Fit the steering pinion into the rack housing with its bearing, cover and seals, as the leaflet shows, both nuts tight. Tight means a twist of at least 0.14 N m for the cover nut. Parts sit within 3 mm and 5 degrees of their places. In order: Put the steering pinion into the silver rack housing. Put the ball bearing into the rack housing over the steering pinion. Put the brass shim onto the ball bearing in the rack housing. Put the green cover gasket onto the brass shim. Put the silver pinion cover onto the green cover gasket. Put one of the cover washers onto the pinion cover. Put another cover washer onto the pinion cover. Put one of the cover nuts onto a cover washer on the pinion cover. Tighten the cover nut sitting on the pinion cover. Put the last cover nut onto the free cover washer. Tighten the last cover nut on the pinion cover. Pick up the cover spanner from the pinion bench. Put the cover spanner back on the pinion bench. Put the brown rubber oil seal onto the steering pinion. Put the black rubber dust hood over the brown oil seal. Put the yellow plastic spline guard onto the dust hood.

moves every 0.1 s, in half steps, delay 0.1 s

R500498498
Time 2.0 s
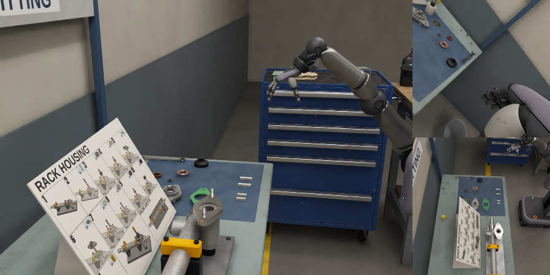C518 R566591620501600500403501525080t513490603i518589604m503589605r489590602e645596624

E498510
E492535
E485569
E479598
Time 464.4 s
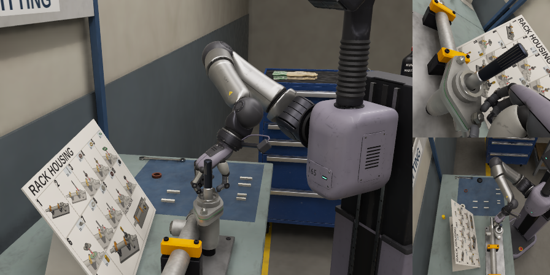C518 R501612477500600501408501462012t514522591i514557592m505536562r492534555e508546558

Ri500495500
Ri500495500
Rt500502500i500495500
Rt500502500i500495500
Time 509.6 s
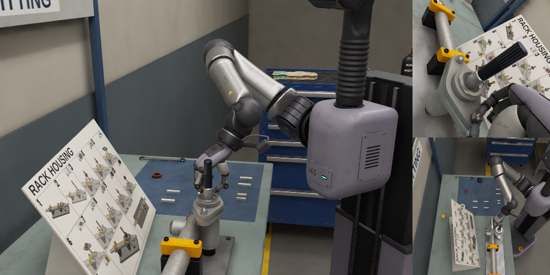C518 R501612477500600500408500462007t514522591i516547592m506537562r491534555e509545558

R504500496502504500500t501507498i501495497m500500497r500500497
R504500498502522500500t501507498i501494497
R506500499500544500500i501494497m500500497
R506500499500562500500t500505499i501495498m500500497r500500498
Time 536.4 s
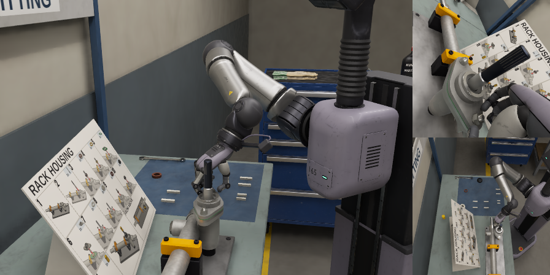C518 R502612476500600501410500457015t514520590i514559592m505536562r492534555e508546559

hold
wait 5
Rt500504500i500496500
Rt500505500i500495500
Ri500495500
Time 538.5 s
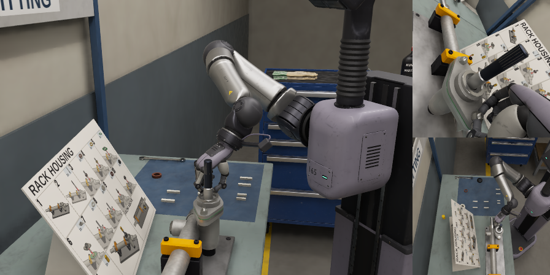C518 R502612477500600501410500457002t514529591i515552592m506537562r492534555e509546560

R500500498500524500500t501507497i501493497
R502500498500546500500m500500497
R502498498502566500500i501496498m500500497r500500498
R502498500502578500500r500500498e503466420
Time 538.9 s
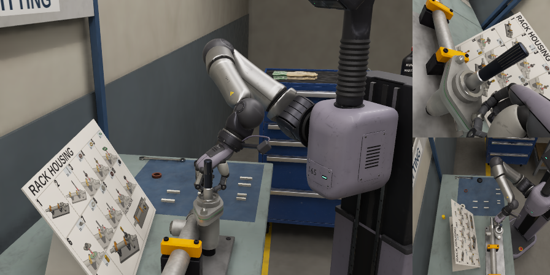C518 R502612477501600500405501469000t515531589i516547590m506537560r492534553e509543556

R504498500500586500500t501505498m500500497r500500498
R504498500500590502500i500496498r500500498
R504498500500590502500m500500497r500500498e507486420
R504498500500588500500r500500498
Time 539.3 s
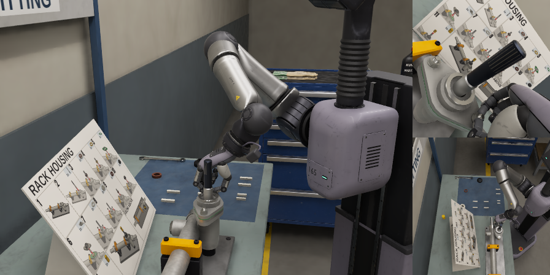C518 R502612477501600500402501520000t514531589i516547590m506537556r492534550e510538541

R504498498500580500500m499500498r500501498
R504498498500568500500m499500498e500502452
R504498498500542500500m500501498
R502498500500520500500r500501499
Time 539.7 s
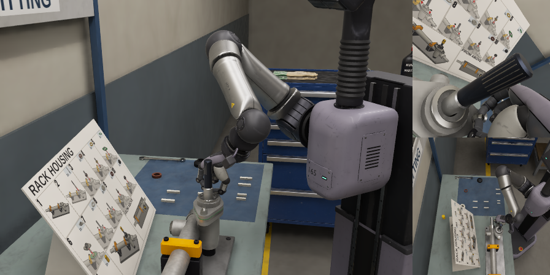C518 R501612477501600500425501566000t514531589i516547590m505537554r492535548e511537529

R502498500t501501499i500499499m500500502r500500501
Rt500495501i499506501m500498506r500499505
Rt500490501i499511501m499500506
Rt500491501i499511501m500499507r500499505
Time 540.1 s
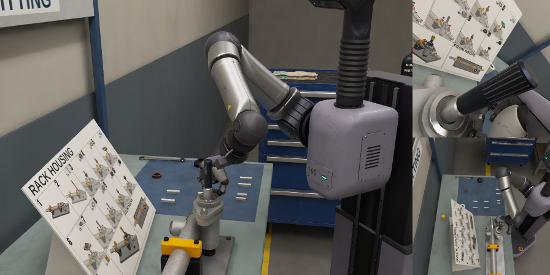C518 R501612477501600500431501573001t514529589i515548590m506537555r492535549e510537528

Rr500500504
Ri499502500
Rm500500501
R502500498500494500500
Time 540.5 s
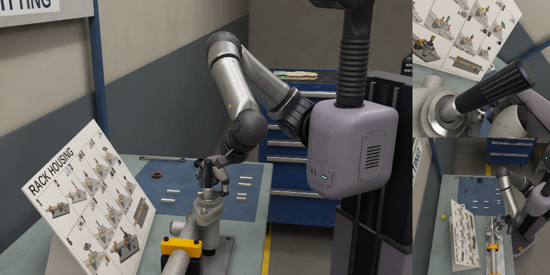C518 R502612477501600500431501572014t514521590i514559591m506536562r492534555e510537528

R500500500500470500500
R500498500500440500500e499500538
R500498502500414500500
R498498502500398500500e493512582
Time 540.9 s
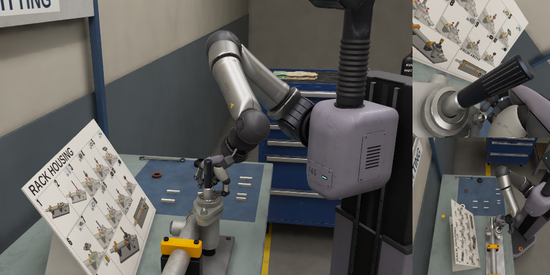C518 R501612477501600500420501560014t514520590i514559591m506536562r492534555e510537531

R498498500500390500500
R498498500500388500500
R500500500500396502500e492544606
R500500500500412502500
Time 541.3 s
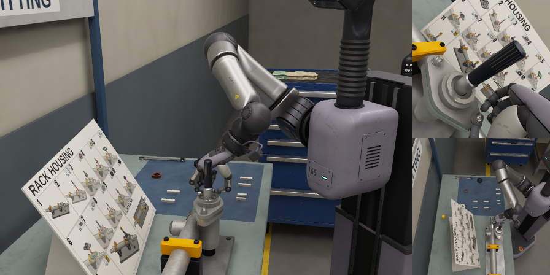C518 R501612477501600501400501497014t514520590i514559591m506536562r492534555e509540547

R500500500500444502500
R500500498500474500500
hold
hold
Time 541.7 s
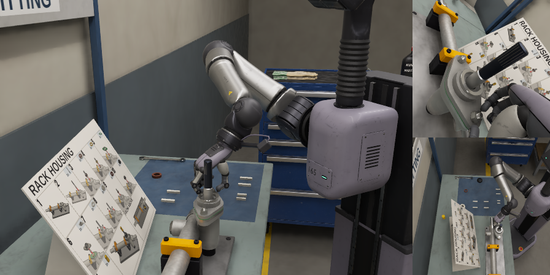C518 R501612477500600501409500458014t514520590i514559591m506536562r492534555e509546559

hold
hold
hold
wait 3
Rt500504500i500496500
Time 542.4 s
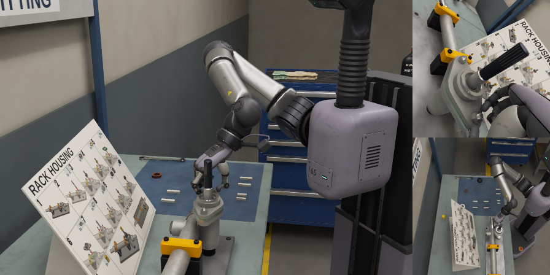C518 R501612477500600501410500457014t514520590i514559591m506536562r492534555e509546560

Rt500505500
Ri500496500
Ri500495500
hold
Rt500501500i500495500
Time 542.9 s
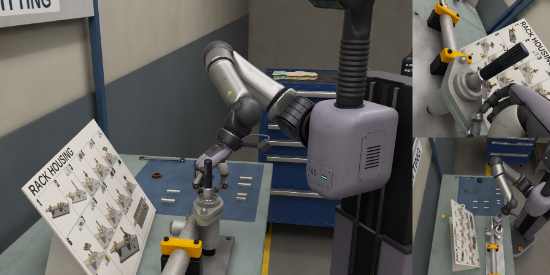C518 R501612477500600501410500457007t514525590i515554591m506536562r492534555e509546560

Rt500502500i500495500
Rt500503500i500495500
Ri500495500
R502500498t500499500i500499500
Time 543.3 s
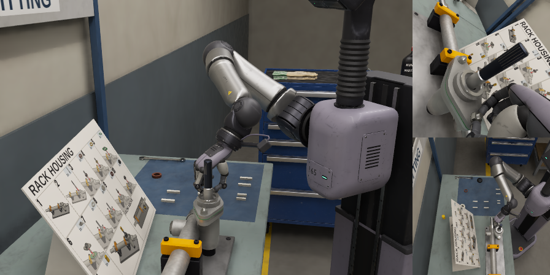C518 R501612477500600501410500457003t514526590i515549592m506536562r492534555e509546560

Rt501502499i501497498
Rt501506498i501494497m500500497r500500498
R502500498500502500500t501508497i501492496
R502500498500522500500r500500497
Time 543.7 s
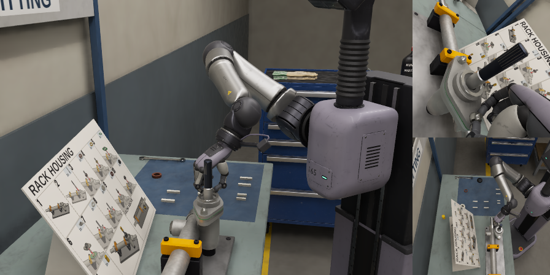C518 R501612477500600501410500457003t515526591i515548592m506537562r492534555e509546560

R502500498500546500500m499500497
R502500498502566500500r500500498
R502498500500578500500m499500497r500500498e501468420
R504500500500588502500t501507498i501494497m500500497r500500498
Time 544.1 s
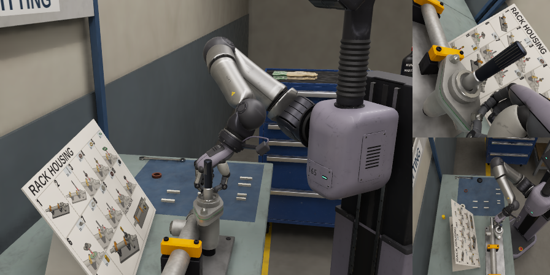C518 R501612477501600501402501479001t514528590i516546591m506537558r492534552e509542553

R506500501500592502500r500500498
R506500499500590502500m500500498r500500498e505486418
R506500499500586500500m500500498r500500498
R504500498500578500500m499500498r500501498
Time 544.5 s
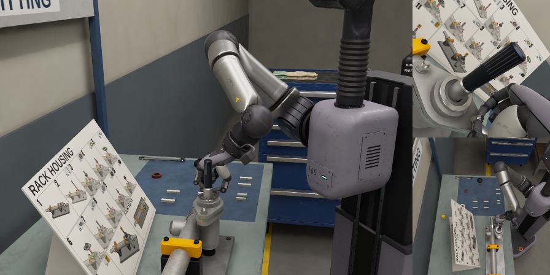C518 R501612477500600500406500535000t514529590i516545591m506537556r492534549e510537537

R504500498500568500500m499500498e502502454
R504500498500544500500
R504500498r499501499
Rt501502499i500499499m500500501r500500501
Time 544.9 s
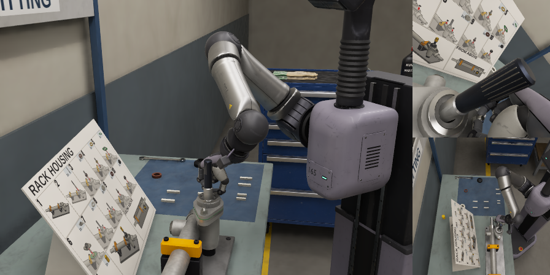C518 R501612477500600500429500571000t514529590i516545591m505537553r492535548e510537528

Rt500496501i499507500m500500505r500499504
Rt500492501i498513501m500501506r500497506
Rt500491502i498512501m500500505r500498506
Rt500494500m500500504r500500505
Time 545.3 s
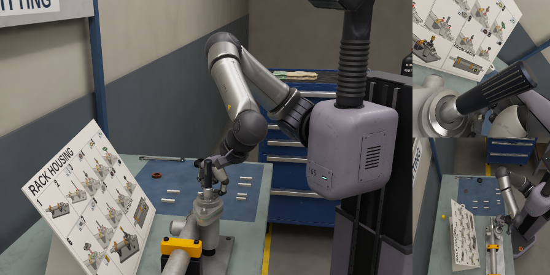C518 R501612477501600500431501572006t514525590i515551591m505537557r492534551e510537528

Rm500499504
Ri500501500
R500498500500496500500
R502498500500470500500
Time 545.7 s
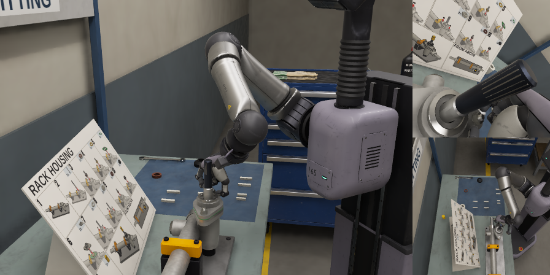C518 R501612477501600500431501572015t514520590i514559592m505537562r492534556e510537528

R500498500500440500500e497500538
R500498502500414500500
R500498502500398500500e491512581
R500498500500390500500
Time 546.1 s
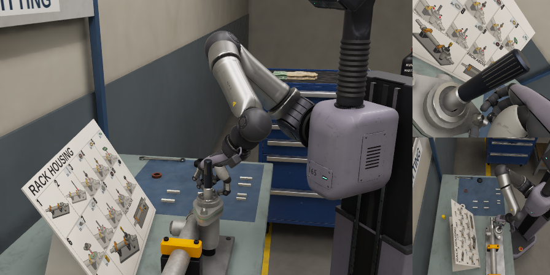C518 R501612477501600500412501547015t514520590i514559592m505537563r492534556e510537534

R500498498500388500500
R500500498500398502500e495542604
R500500498500412502500
R502500496500442502500
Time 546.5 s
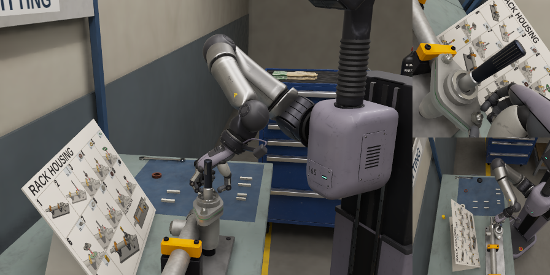C518 R501612477501600501402501481016t514520590i514560592m505537563r492534556e509542552

hold
hold
hold
hold
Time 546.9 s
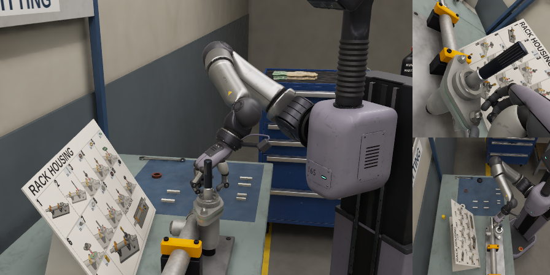C518 R501612477499600501410500457016t514520590i514561592m505537563r492534556e509546560

hold
hold
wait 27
R505498494500502498500
R505496494500504498500
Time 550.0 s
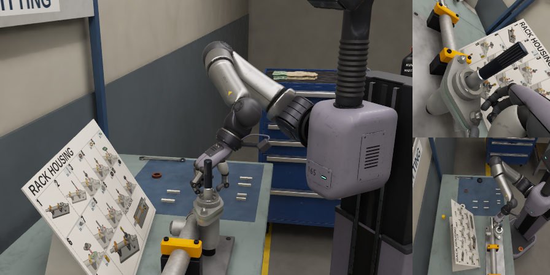C518 R501612477499600500410500457016t514520590i514561592m505537563r492534556e509546560

R505498492
R502500496502502500500
hold
hold
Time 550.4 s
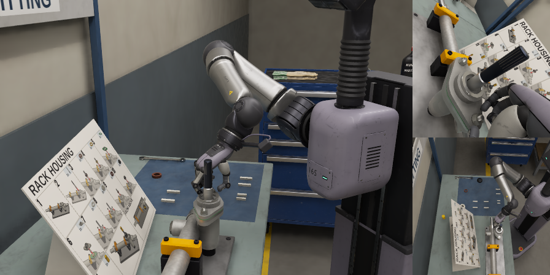C518 R502612476500600501409500458015t514520590i514559592m505537563r492534556e509546559

Rt501504500i501496500
R502500498i501495500
Ri500495500
Rt500503500i500495500
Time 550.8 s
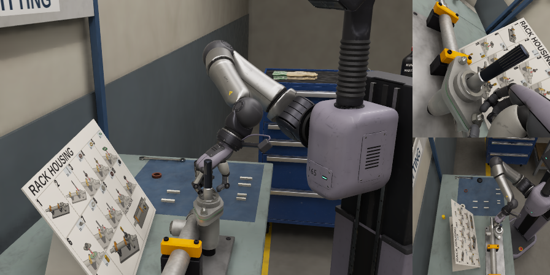C518 R502612476500600501409501459011t514522590i515556592m505537563r492534556e509546559

Ri500495500
Rt500502500i501495500
Rt500502500i501495500
Rt500503500i501495500
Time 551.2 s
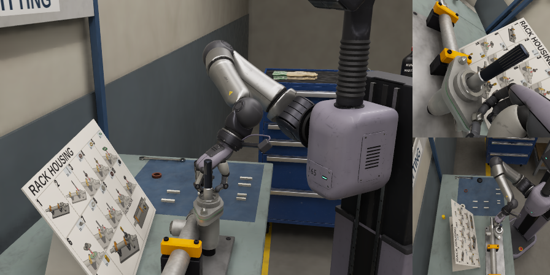C518 R502612477500600501409501459005t515525590i515551592m506537563r492534556e509546559

Rt500503500i500500499
Rt500499500i500499499
Rt500502499i500496498m500500499r500500499
Rt501504498i501492497m500500497r500500497
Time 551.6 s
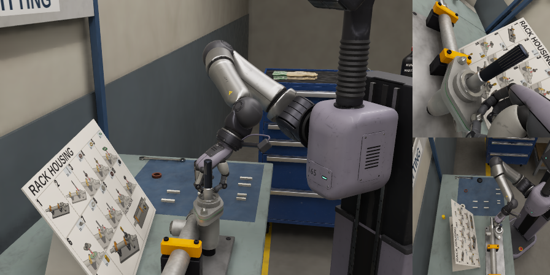C518 R502612477500600501409501459004t515527590i516550592m505537563r492534556e509546559

Rt500506497i501492496
Ri501493497m500500497
Rt500505498m500500497r500500498
Rr500500498
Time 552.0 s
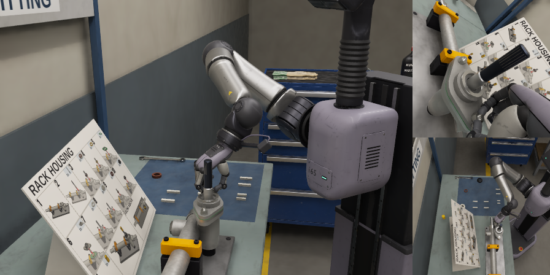C518 R502612476500600501409501459001t514528589i516546591m506537560r492534553e508546559

R502500500500504500500t501505499i501494497m500500497r500500498
R502500500500522500500i501493497r500500498
R502500500500544502500m499500497r500500498
R502500500500566502500t502505499r500500498e498470432
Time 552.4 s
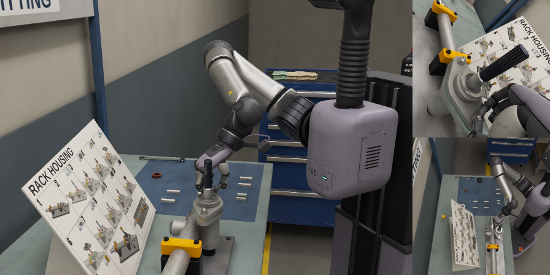C518 R502612476501600501407501463001t514529589i516546592m506538557r492534551e509545558

R504500500500578502500m500500498r500501498
R504500500500586500500t501500501i500499499m500499507r500500506
R504500500500590500500t501503500i501496498m500499507r500500506e506478414
R506500501502590500500t501505499i501494497m499500503r500500503
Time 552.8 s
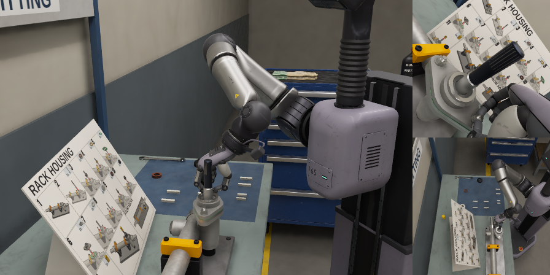C518 R501611477501600500400501507001t514528589i515546592m506537556r492534550e509539545

R506500501502586502500t501508497i501493496m500500497r500500498
R506500501502578502500m500500497e503498440
R506500501500566502500t502507498m500500497r500500498e508496453
R504502500500544500500m500500497r500500498
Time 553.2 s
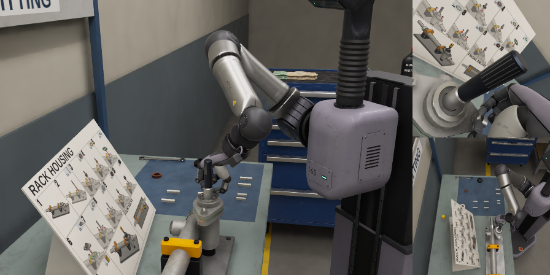C518 R501611477501600500418501558000t513529589i515546592m506537558r492534552e510537531

Rt501504499i501494497m500500498
Rt500501500i500499499m500500501r500500501
Rt499499500i500501500m500500502
Rt499498500i499505500m500500503r500500502
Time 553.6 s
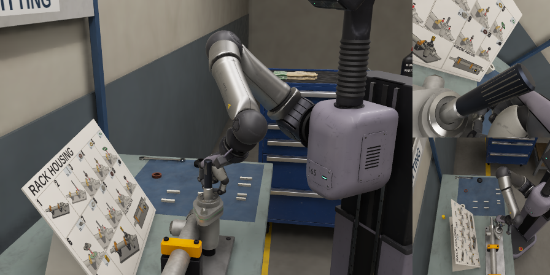C518 R501612477501600500431501573001t514528589i515546592m506537556r492534550e511536528

R506500503t499491501i498512500m499500503r500500502
Rt500492501i498512499m499500503r500500503
Rt501495501i499508499m499500503
Rm500500502r500500502
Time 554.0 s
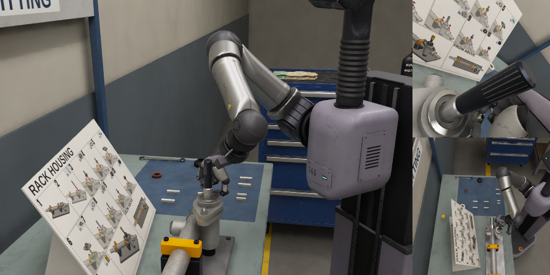C518 R502612477501600500431501572013t513521590i514556592m505537560r492534553e511536528

R500500498500494500500i500499500
R500500498500470500500i500499500
R500500500500442500500
R498498500500416500500e497502560
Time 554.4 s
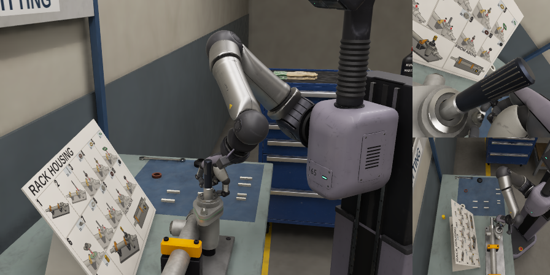C518 R502612477501600500427501568015t514520590i514559591m505537562r492534555e511536529

R498498500500400500500
R498500500500392500500
R498500500500390502500e490532606
R500500500500398502500
